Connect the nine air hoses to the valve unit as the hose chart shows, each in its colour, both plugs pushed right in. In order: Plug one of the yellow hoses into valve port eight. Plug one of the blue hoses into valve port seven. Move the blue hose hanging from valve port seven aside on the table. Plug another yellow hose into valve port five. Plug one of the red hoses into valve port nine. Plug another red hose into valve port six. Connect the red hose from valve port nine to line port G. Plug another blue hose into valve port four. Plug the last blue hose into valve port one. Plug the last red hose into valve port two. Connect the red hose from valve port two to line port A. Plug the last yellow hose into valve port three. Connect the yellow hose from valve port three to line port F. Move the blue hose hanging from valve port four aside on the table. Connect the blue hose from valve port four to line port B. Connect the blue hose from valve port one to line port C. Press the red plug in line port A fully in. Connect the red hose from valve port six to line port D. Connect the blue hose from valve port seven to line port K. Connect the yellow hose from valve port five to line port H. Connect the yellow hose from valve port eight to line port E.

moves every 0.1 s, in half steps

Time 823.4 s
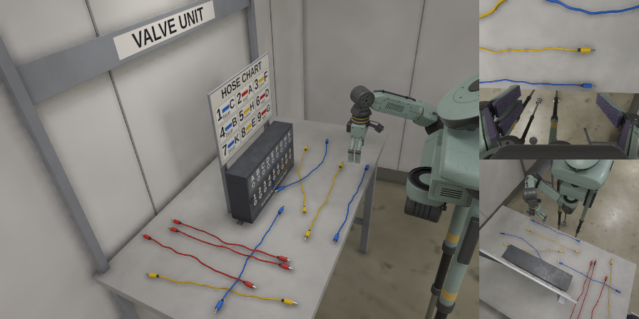C533 R595702548500600500546500589120e676681552

hold
R500494500
R500480500e500482500
R500464500e500464500
R500452500e500454500
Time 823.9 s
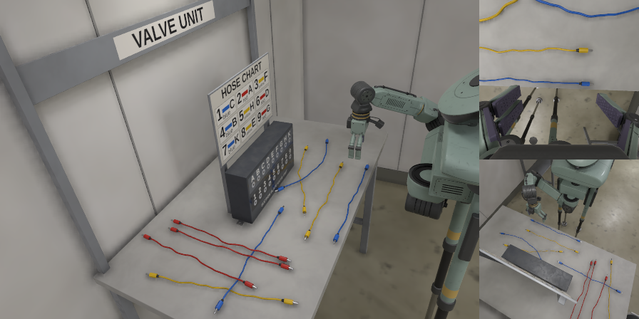C533 R595696548500600500546500589120e676677552

R500448500e497452499
R500454500e498456501
R500462500e501460502
R500474500e503466501
R500486500e502480499
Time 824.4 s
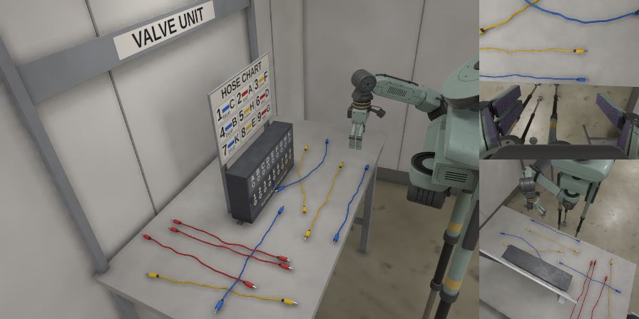C533 R595686548500600500546500589120e676665552

hold
hold
hold
hold
B500501500
B499506499
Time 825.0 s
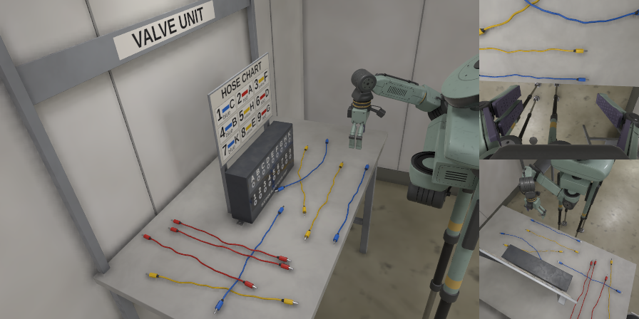C533 R595686548500600500546500589120e676665552

B498515498
B497524496
B496531495
B496533495
B496532496
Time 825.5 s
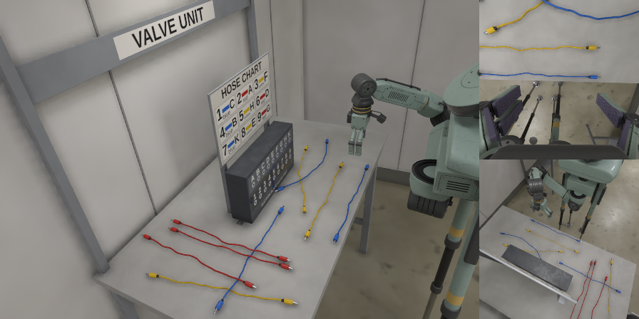C533 R592686536500600500548500588120e673665540

B497528496
B498519497
B499509498
hold
hold
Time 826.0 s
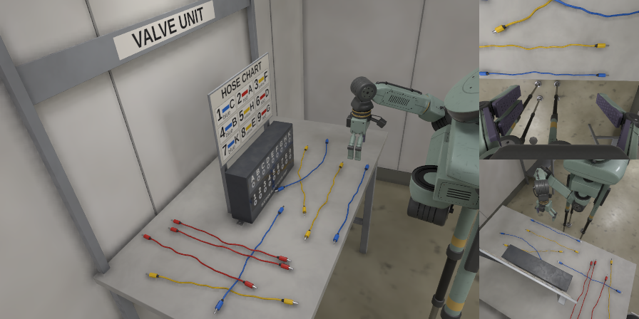C533 R590686530500600500548500588120e671665532

hold
hold
hold
E497500
E482501
E464501
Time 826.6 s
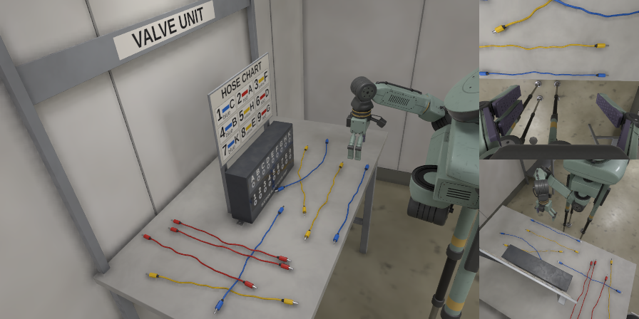C533 R590686530500600500548500588120e671665532

E456502
E466501
hold
hold
hold
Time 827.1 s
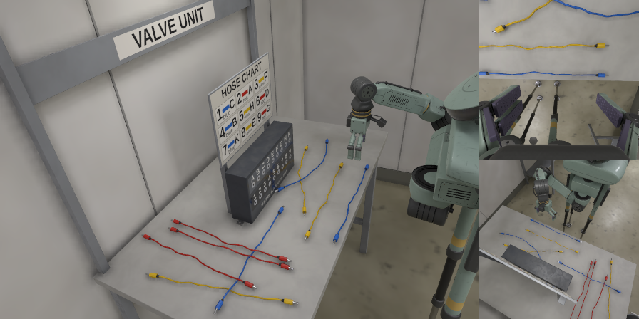C533 R590686530500600500548500588120e671665532

hold
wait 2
R481506493501488502460e492486498
R460512485501476502460e481476500
R441520478502458503460e461490517
R432528474502444506460e449510532
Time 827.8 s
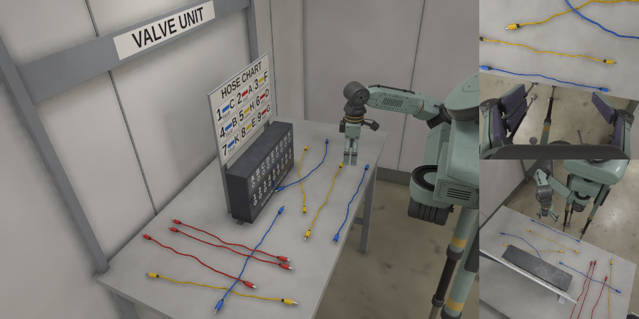C533 R581689527498600501527500596105e666662533

R428532472501432509460e450510529
R427532470499422510465e445518532
R431530473499420510500e438534537
R432530474496420509500e444522528
R432532474496418509500e442522525
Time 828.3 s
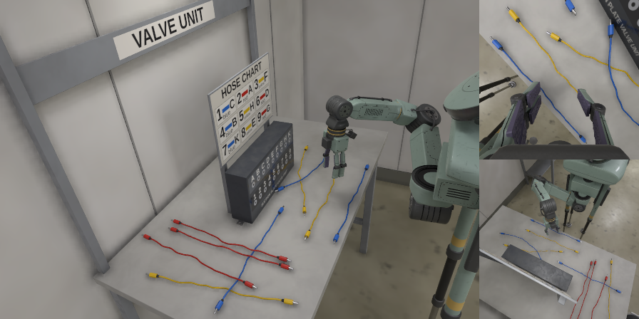C533 R562698519492600495456501590066e651667542

R434528473496420509500e433536528
R432530472494420509500e431526522
R431532473493420507500e430518516
R431532473494428506500e422528516
R434536473494436506500e419538513
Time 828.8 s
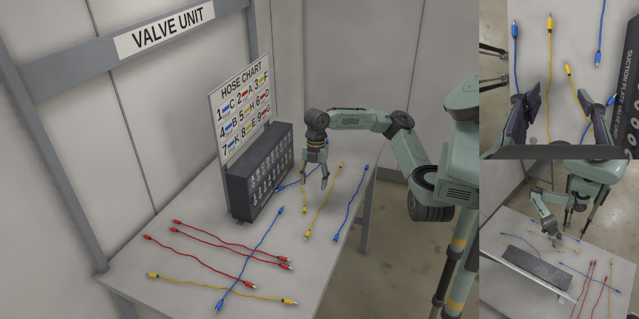C533 R543706512494598484408501540066e631674547

R444538479495450503500
R456540483497462502500
R474536488499480503500
R487528494
R497516499500500500500
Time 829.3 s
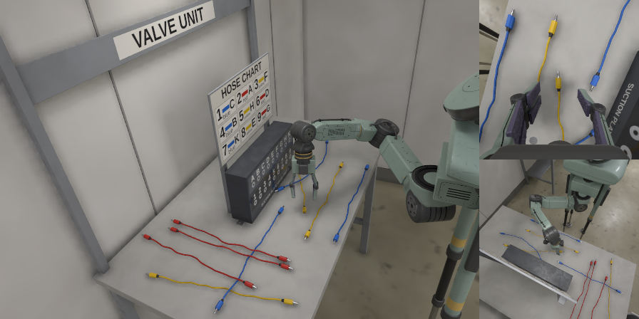C533 R535715508497598480401500517066e618682549

R500508500500500500500
hold
hold
hold
R501514502500498500460
R500530504e507514503
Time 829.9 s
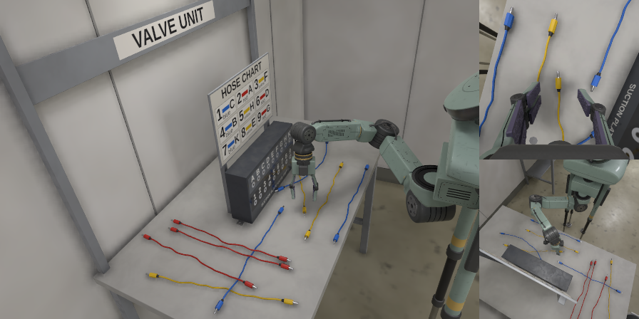C533 R535717509497598480401500516065e619684549

R500542504500496500500e507518503
R500542504500496500500e507518503
R500536504500496500500
R501530502
R501516502
